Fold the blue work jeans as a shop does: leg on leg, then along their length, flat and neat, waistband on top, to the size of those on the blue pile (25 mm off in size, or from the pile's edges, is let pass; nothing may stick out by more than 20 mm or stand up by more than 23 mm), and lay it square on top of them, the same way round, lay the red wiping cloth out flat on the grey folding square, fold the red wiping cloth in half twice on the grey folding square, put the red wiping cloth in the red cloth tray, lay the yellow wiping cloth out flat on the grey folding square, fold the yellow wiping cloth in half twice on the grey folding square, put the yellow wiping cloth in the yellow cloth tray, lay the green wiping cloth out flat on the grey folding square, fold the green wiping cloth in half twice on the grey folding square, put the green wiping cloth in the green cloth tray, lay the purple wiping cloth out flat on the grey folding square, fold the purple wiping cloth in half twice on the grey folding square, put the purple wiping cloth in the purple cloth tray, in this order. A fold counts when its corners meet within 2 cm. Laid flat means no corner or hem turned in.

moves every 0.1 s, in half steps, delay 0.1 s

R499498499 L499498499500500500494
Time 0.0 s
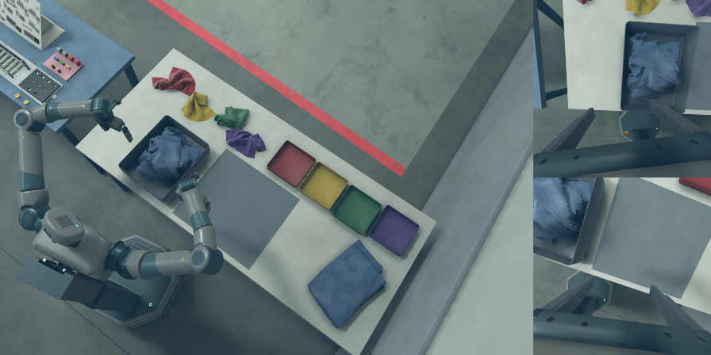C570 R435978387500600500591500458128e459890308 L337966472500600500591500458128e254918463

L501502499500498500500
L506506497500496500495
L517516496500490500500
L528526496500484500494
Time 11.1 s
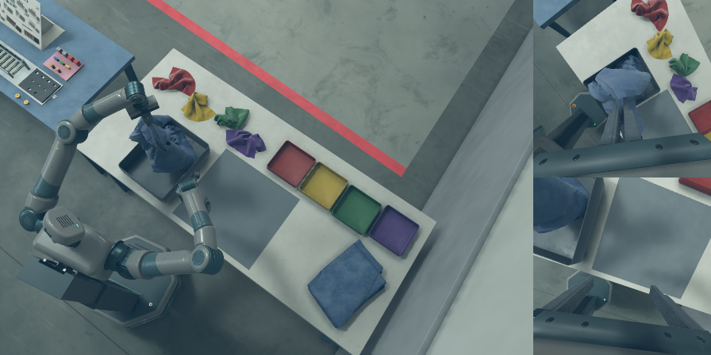C570 R435978387500600500591500458128e459890308 L384929470500600499587501549009e311897441

hold
hold
hold
hold
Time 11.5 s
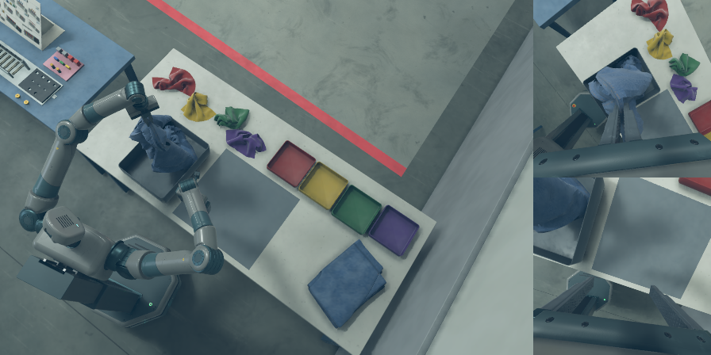C570 R435978387500600500591500458128e459890308 L384929470500600499587501549009e311897441

L496494496
R496494499 L496492496e505494494
R496488499 L496484496
R496476499e500480506 L494474497e507476493
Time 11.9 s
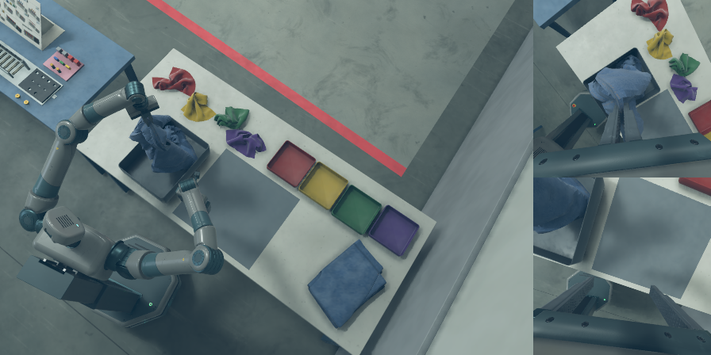C570 R435978387500600500591500458128e459889308 L384929470500600499587501549009e311897441

R497466497e500468506 L494462497e508466494
R497452497e500454506 L494450497e507454498
R497444497e500448506 L494442497e508448497
R497434497e500444503 L494432497e515444492
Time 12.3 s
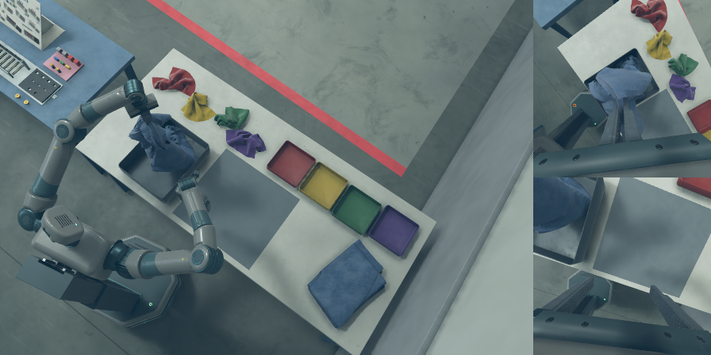C570 R435974387500600500591500458128e459885308 L384925470500600499587501549009e311892440

R496430499e500442503 L497428497e518442489
R497430497e499440504 L497428497e517442491
R497434497e500440506 L497432497e514442494
R497434497e500440506 L496432496e511442494
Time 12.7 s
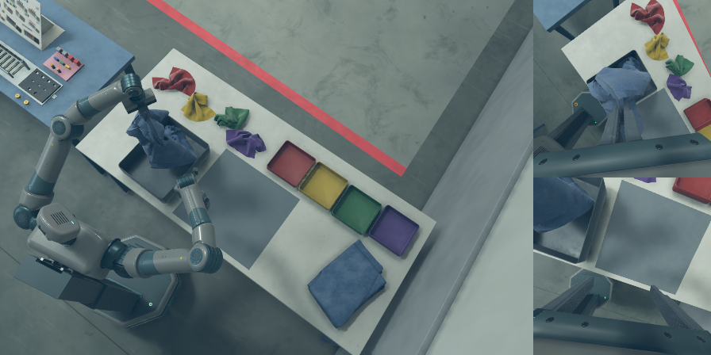C570 R435964387500600500591500458128e459876308 L384915470500600499587501549009e312882440

R497438500e502442507 L494438497e508444497
R497438500e500442506 L494436497e510444495
R497442497e502444507 L494440497e508446497
R497440497e500442506 L496436496e511444494
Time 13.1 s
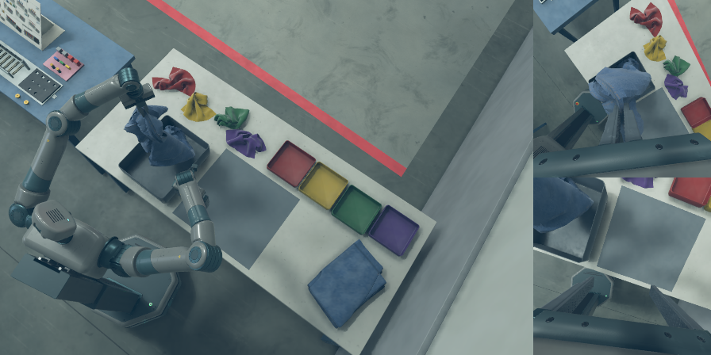C570 R435954387500600500591500458128e459867308 L384905470500600499587501549009e312873440

R497442497e500442506 L496438496e510444495
R496438499e500442506 L496436496e511444494
R496440499e502444507 L494438497e511446497
R496440499e502444507 L494438497e511446497
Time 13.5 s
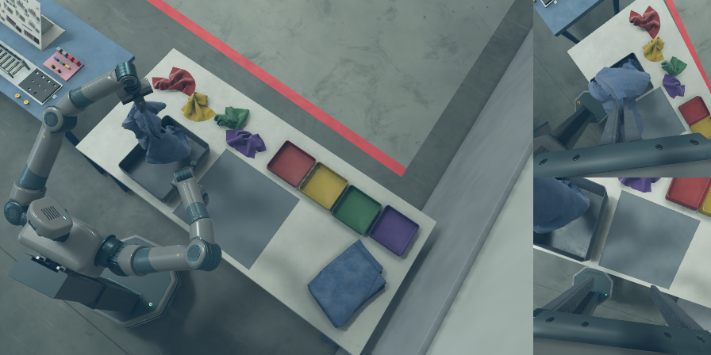C570 R435946387500600500591500458128e459858308 L384896470500600499587501549009e312864439

R497440497e502444507 L494438497e511446497
R497442497e500442506 L494438497e511446497
R497440497e500442506 L496436496e511444494
R497442497e502444507 L496438496e510446495
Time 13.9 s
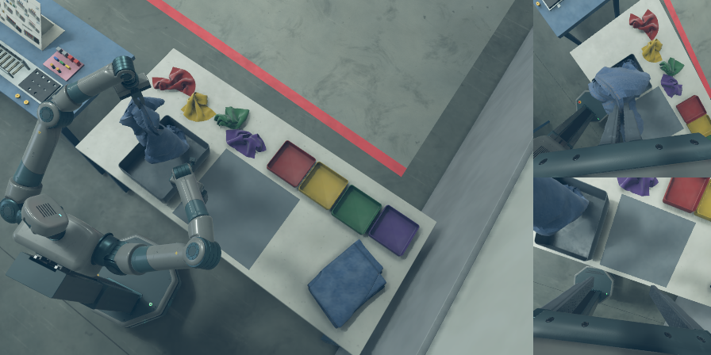C570 R435937387500600500591500458128e459849308 L384887470500600499587501549009e312855440

R496440499e502444507 L496438496e510444495
R496440499e502444507 L494440497e511446497
R496442499e502444507 L494440497e511446497
R497440497e500444506 L494438497e513446495
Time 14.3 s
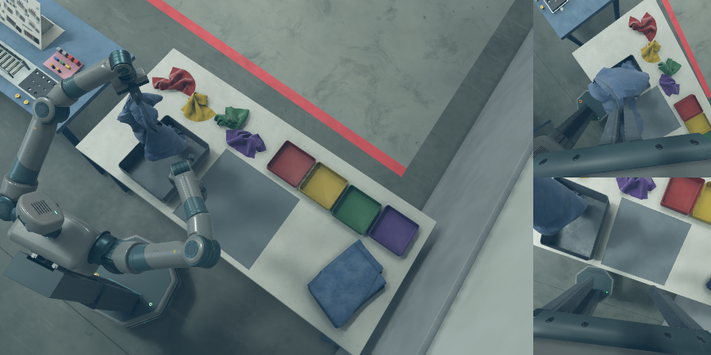C570 R435928387500600500591500458128e459840308 L384879470500600499587501549009e312846440

R497440497e500444506 L494436497e513446495
R497438497e500442506 L494436497e513444495
R497438497e502442507 L496436496e513444495
R496440499e502442507 L496436496e511444497
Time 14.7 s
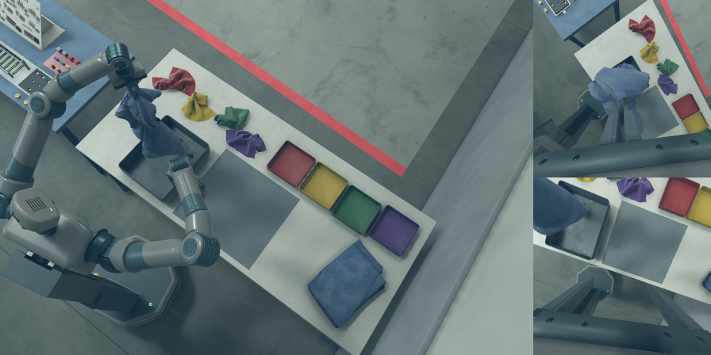C570 R435919387500600500591500458128e459831308 L384870470500600499587501549009e312837440

R496444499e502442510 L496440496e507444498
R494452497e503444511 L494448497e503448503
R494462497e502456510 L494460497e503460503
R494474497 L494472497
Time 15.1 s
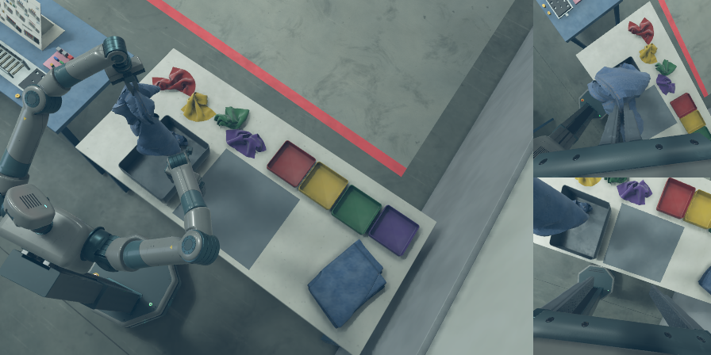C570 R435910387500600500591500458128e459822308 L384861470500600499587501549009e311828440

R496484499
hold
hold
hold
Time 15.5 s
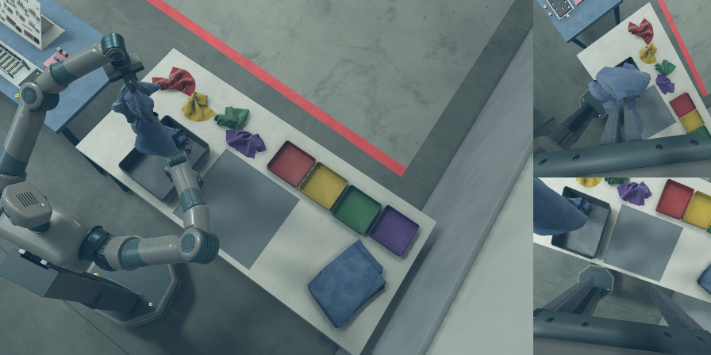C570 R435908387500600500591500458128e459819308 L384858470500600499587501549009e311825441

hold
hold
hold
hold
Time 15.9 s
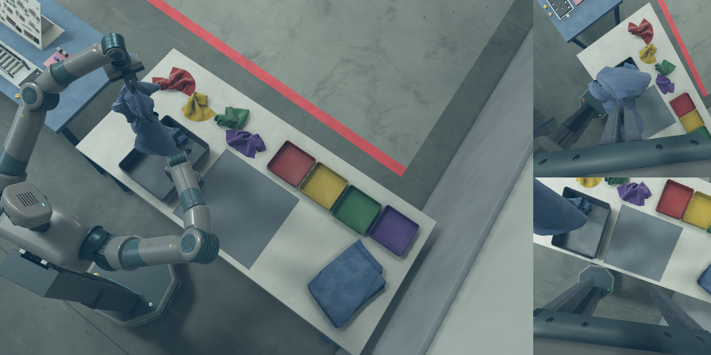C570 R435907387500600500591500458128e459819308 L384858470500600499587501549009e311825440

hold
hold
hold
hold
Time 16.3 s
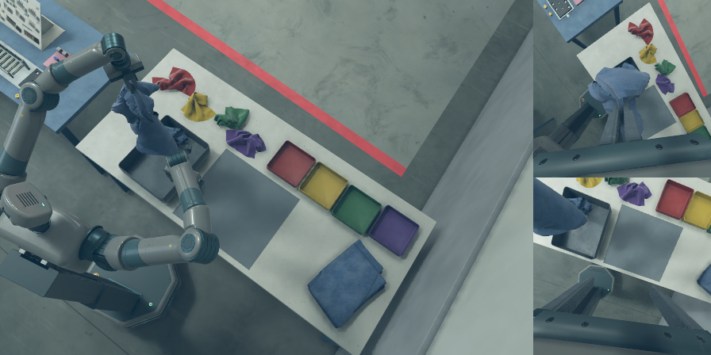C570 R435907387500600500591500458128e459819308 L384858470500600499587501549009e311825440

L493494496
hold
hold
hold
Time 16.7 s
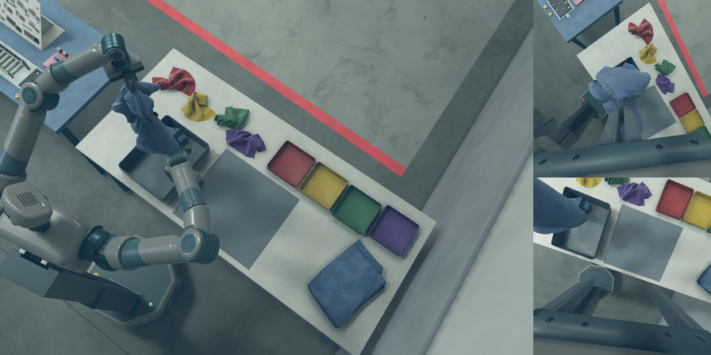C570 R435907387500600500591500458128e459819308 L384858470500600499587501549009e311825440

hold
hold
hold
hold
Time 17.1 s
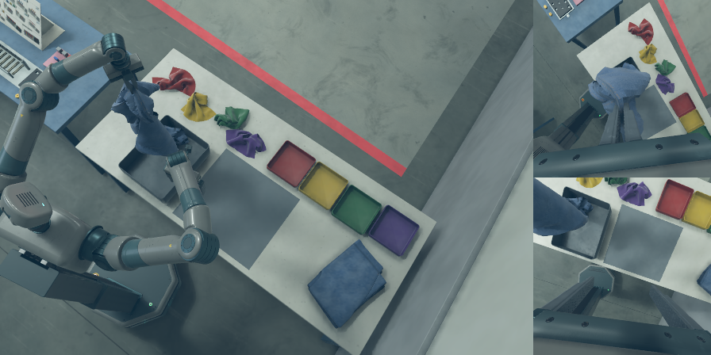C570 R435907387500600500591500458128e459819308 L384858470500600499587501549009e311825440

hold
hold
hold
hold
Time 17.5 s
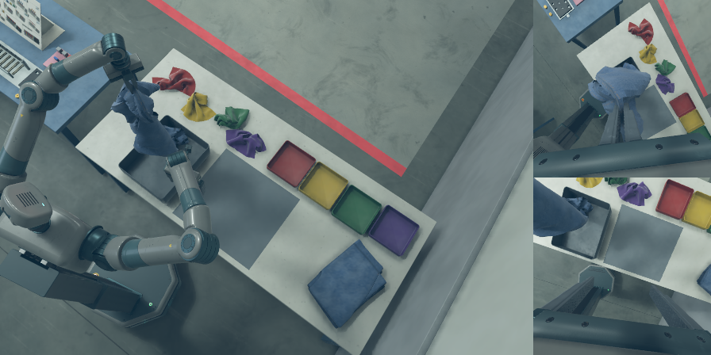C570 R435907387500600500591500458128e459819308 L384858470500600499587501549009e311825440

hold
hold
hold
hold
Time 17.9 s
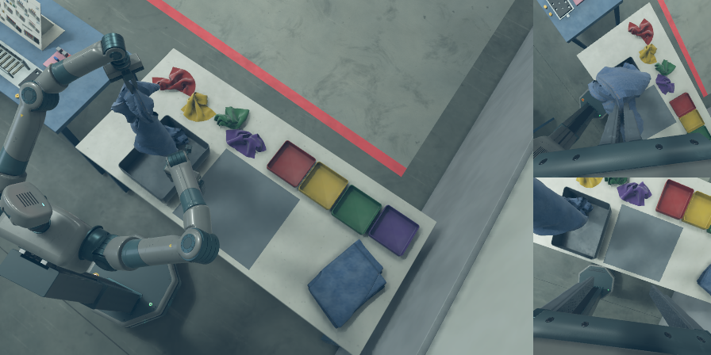C570 R435907387500600500591500458128e459819308 L384858470500600499587501549009e311825440

hold
hold
hold
hold
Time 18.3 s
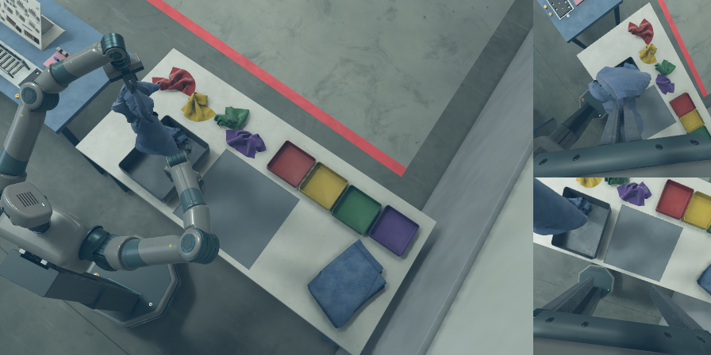C570 R435907387500600500591500458128e459819308 L384858470500600499587501549009e311825440

hold
hold
hold
hold
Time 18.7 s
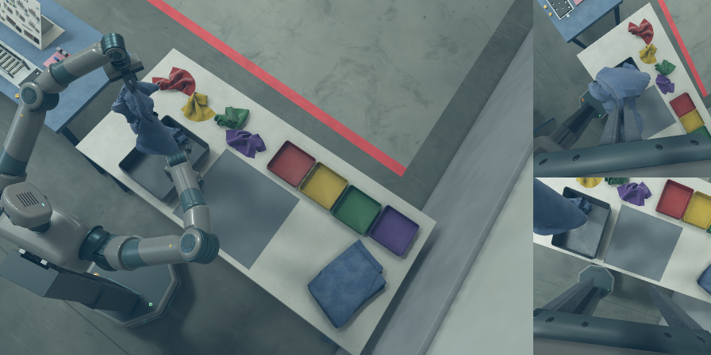C570 R435907387500600500591500458128e459819308 L384858470500600499587501549009e311825440

hold
hold
hold
hold
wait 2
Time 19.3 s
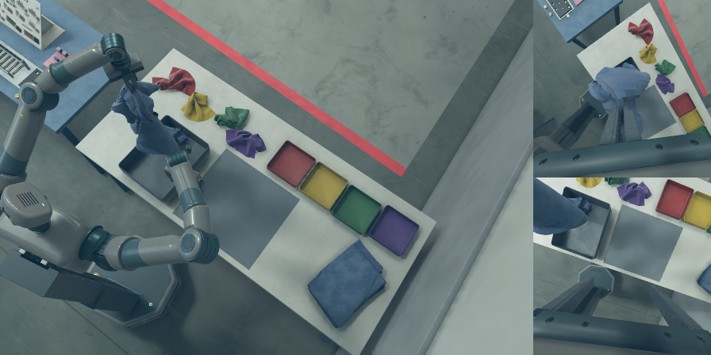C570 R435907387500600500591500458128e459818308 L384858470500600499587501549009e311825440

hold
hold
hold
hold
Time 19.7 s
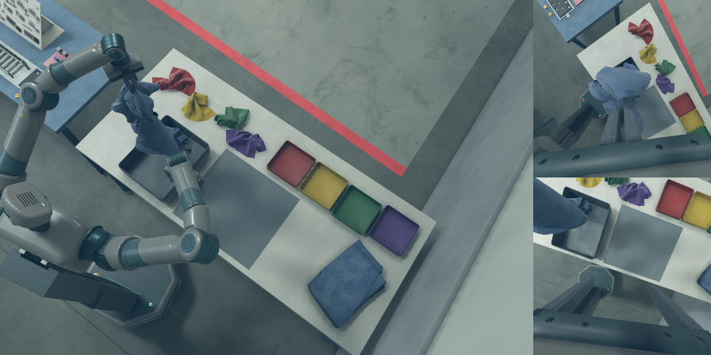C570 R435907387500600500591500458128e459819308 L384858470500600499587501549009e311825440

hold
hold
hold
hold
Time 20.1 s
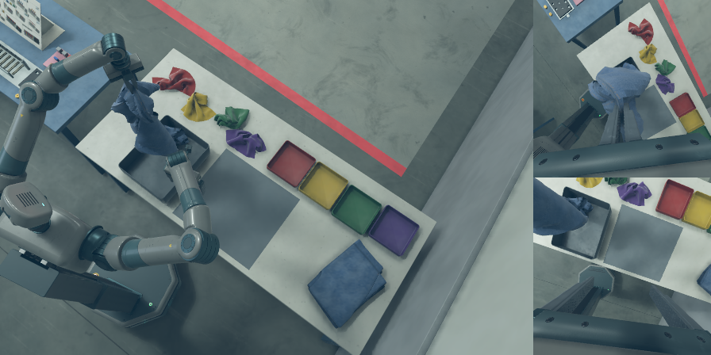C570 R435907387500600500591500458128e459819308 L384858470500600499587501549009e311825440

hold
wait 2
R498498496 L496488499504500498500
R500498494 L497478500510502495500
R504498493 L499458501517504491500
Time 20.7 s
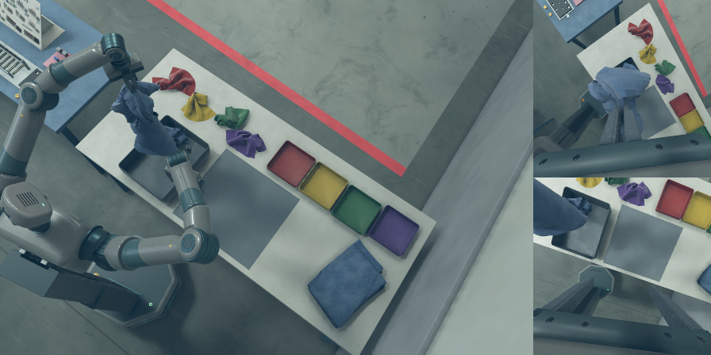C570 R435907387500600500591500458128e459819308 L384858470500600500587500549009e311825440

R507496490 L501440501523506486500
R509496487 L501420501527508482500
R513496485 L504408501533508479500
R515496484 L504400501537510477500e452448481
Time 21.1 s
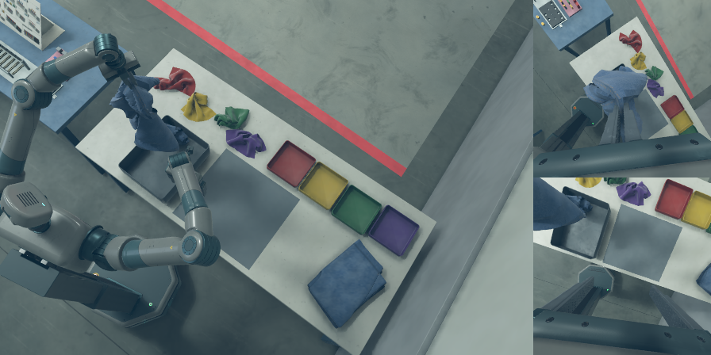C570 R437907386500600500591500458128e460820306 L385849471507599512588489546009e307820439

R518498484 L504396501540510474500
R519498482 L506396500540510474500
R519498482 L506402500539510476500
R519498482 L506414500533508479500
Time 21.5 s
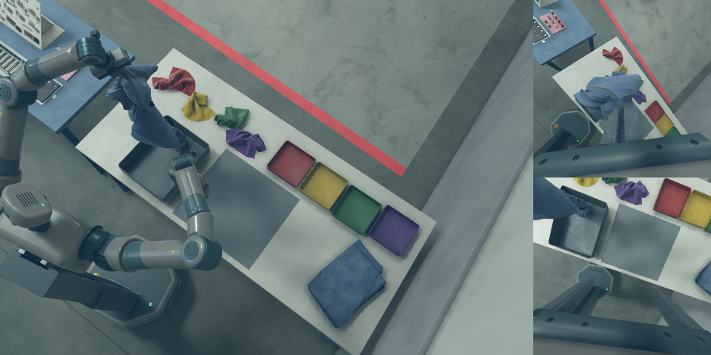C570 R440907384500600500591500458128e461821303 L386835471520593530587469537009e298812437

R518498484 L507426498530508482500e471472484
R516498482 L511442494525508488500
R516498482 L518454486521510492500
R516498482 L526464478518510495500
